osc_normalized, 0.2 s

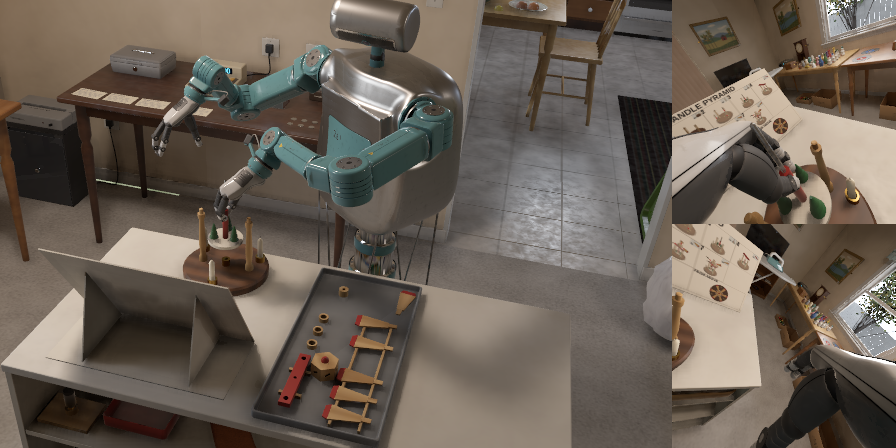R 484 -295 230, 0 0 -100, 100 0 0, 96, tips 15 -12 123, 21 106 124, 4 106 125. L 496 1 179, 14 -31 -94, -94 -34 -3, 6, tips 16 -35 124, 21 -56 124, 4 -56 125. Base. Camera 1205 1465 1157, -50 -69 -53, -83 56 6

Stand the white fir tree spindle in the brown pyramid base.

[0.000, 0.000, 0.000, 0.000, 0.000, 0.000, -1.00, 0.000, 0.000, 0.000, 0.000, 0.000, 0.000, 0.000, 0.000, 0.000, 0.003, 0.002, -0.098, 0.008, 0.007, 0.049, 1.00, 0.000, 0.000, 0.000, 0.000, 0.000, 0.000, 0.000, 0.000, 0.000, 0.000, 0.000, 0.000]
